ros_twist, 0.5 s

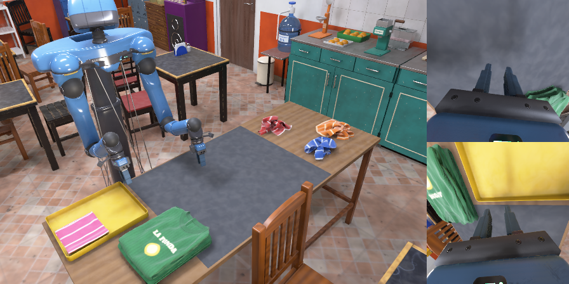R 495 -190 941, 42 0 -91, -91 0 -42, 30. L 599 197 917, 20 0 -98, 95 -26 20, 30. Base. Camera 1730 -610 1981, -65 51 -56, 64 77 -3

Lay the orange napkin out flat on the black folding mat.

right_twist: {linear: {x: 0.000, y: 0.000, z: 0.000}, angular: {x: 0.00, y: 0.00, z: 0.00}}
right_gripper: {position: 0.030}
left_twist: {linear: {x: 0.000, y: 0.000, z: 0.000}, angular: {x: 0.00, y: 0.00, z: 0.00}}
left_gripper: {position: 0.030}
cmd_vel: {linear: {x: 0.035, y: 0.312}, angular: {z: 0.000}}
